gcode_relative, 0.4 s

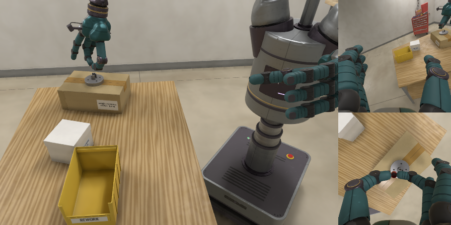R 621 -723 212, 23 -10 -97, -27 -96 3, 16, tips 0 -25 208, 37 131 228, 0 19 210, -37 132 229. L 673 89 440, 65 -74 -18, -74 -56 -36, 202, tips 0 120 232, 37 -117 234, 0 -117 234, -37 -117 234. Camera 1273 207 767, -64 -47 -60, -60 80 2

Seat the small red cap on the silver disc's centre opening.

T1 G91 G1 X-9.3 Y-26.9 Z-22.9 A0.2 B-0.3 C-2.5 S1.1
T2 G91 G1 X0.0 Y-0.2 Z0.0
